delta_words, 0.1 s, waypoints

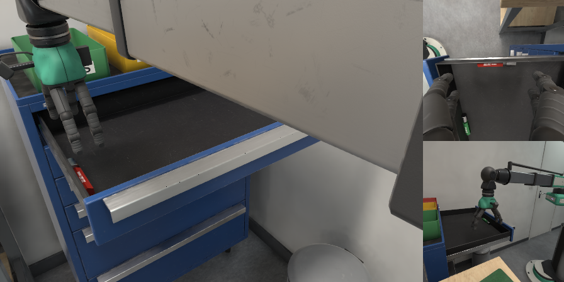R -253 289 541, 1 100 1, -57 0 82, 126, tips 19 -79 144, 18 76 145, -18 74 147, -18 -74 147. Camera 1265, -1 52 86, 100 3 0

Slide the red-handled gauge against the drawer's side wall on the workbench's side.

R up 27 tipaway 0t500500500i500500500m500500500r500500500
